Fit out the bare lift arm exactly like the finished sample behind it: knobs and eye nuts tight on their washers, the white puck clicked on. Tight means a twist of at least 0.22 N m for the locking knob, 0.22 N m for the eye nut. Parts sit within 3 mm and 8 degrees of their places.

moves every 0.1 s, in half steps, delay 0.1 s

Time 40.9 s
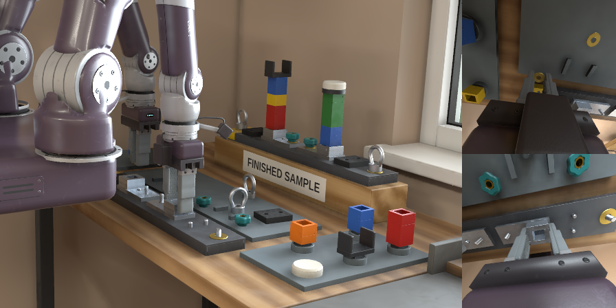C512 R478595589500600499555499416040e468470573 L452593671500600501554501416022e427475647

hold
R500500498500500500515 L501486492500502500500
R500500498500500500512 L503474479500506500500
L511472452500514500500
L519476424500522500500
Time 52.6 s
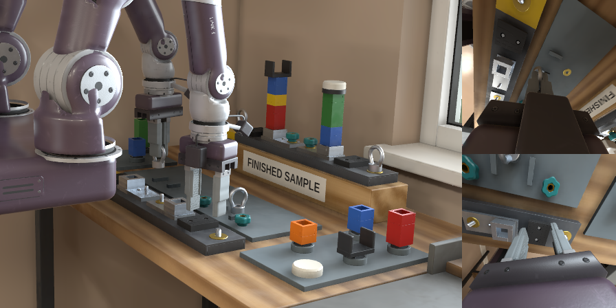C512 R492592577499600499587501450047e476468563 L462583651501600500567499574008e427468632

R531496518500406500500 L399500531502486502500
R531498518500406500500 L415500526502488502500
R531500518502406500500 L432502522500492502500
R531500518502408500500 L453504513501494504500
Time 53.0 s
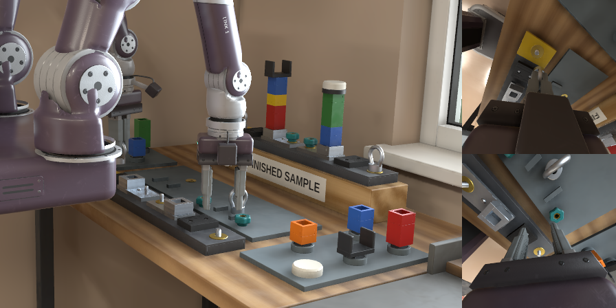C512 R499592582499600499598502521047e479470564 L441584658502600501559499581008e416465635

R529500516500412498500 L473504506
R524502513500424498500 L486502504
R520504509502440500500 L494500501
R513504506502460500500
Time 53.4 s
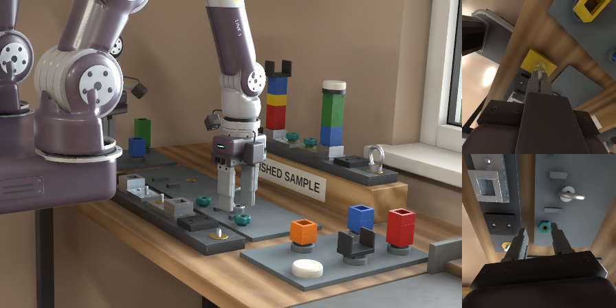C512 R506592585499600499565502576047e482472566 L434585660500600501557500582008e413465637

R507504503500476498500
R502500502500488498500
hold
hold
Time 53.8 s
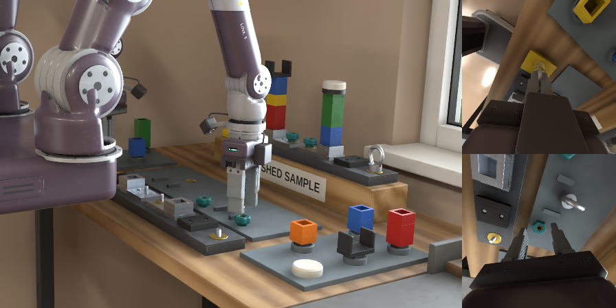C512 R508593587499600499546501589047e483474567 L434585660500600501557500582008e413465637

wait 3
R500500498
hold
hold
R500498498
hold
R500500498
R498506498 L500502500
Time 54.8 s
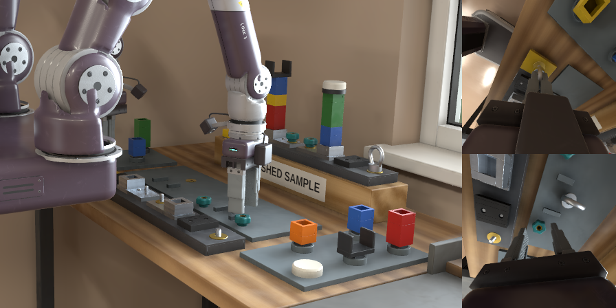C512 R508593587499600499546501589047e483474567 L434585660500600501557500582008e413465637

R498514498 L500506500500502500500
R500524498 L500508500
R500528498 L498508498
R500520500502500500500 L498506498
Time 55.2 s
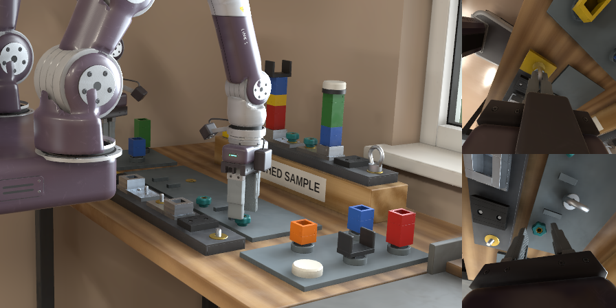C512 R508597586499600499546501589047e485476568 L434586660500600501558500582008e414466638

R498508500502500500460 L498504498
R498500498500498500460 L500504498
R498498498500498500467 L500506498
L498506498
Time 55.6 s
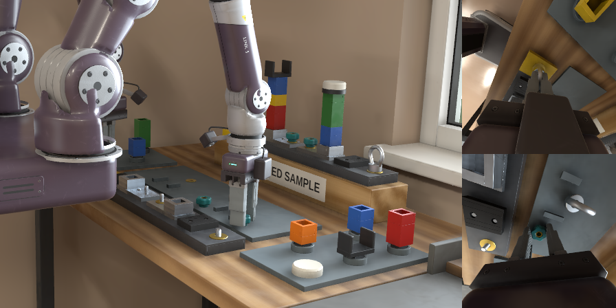C512 R508600587499600499546501589031e486478569 L434588660500600501558500582008e415467639

L498504500
L500502500
hold
R500488498 L498500500
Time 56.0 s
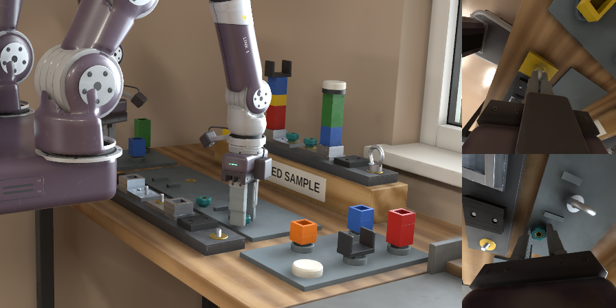C512 R508600586499600499546501589031e486478569 L434589660500600500558500582008e416468640

R500476498
R498466500500502500500
R498466500
R500478500
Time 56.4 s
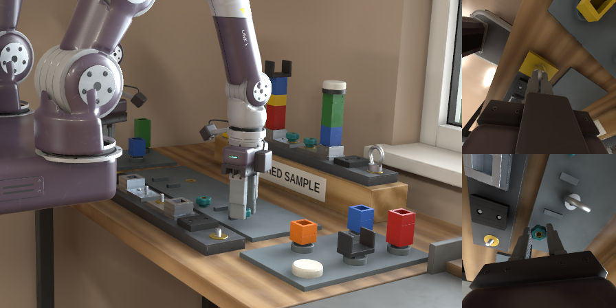C512 R508595586499600500546501589031e484475567 L434589660500600500558500582008e416468640

hold
hold
hold
R490486501500498500500 L498500500502546500500
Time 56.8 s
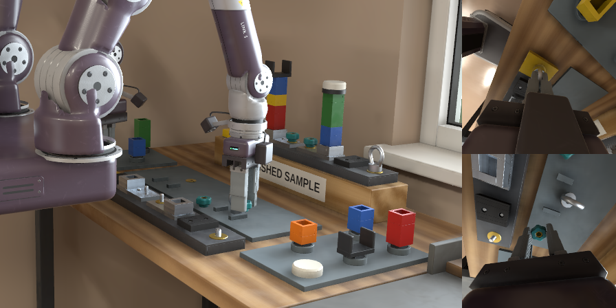C512 R508593587499600499546501589031e483473566 L434589660500600500558500582008e416468640

R481474507500494500500 L498500500500590500500
R458472516500484500500 L498500500500606500500
R435476528500474500500 L498500500500606500500
R416482534500468500500 L498500500500606500500
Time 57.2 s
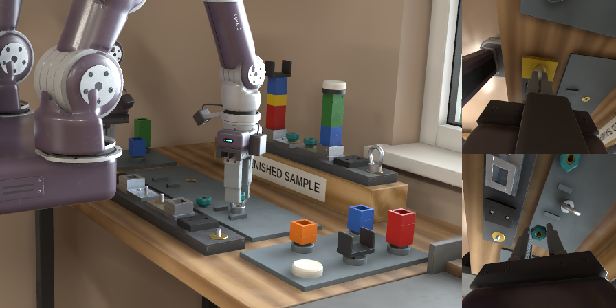C512 R504589588499600499541501591031e479470566 L434589660500600501592500540008e416468640

R406490538500464502500 L498500500500606500500
R404498538500464502500 L498500500500606500500
R410500537500468502500 L498500500500606500500
R422502531501472504500 L500500500500606500500
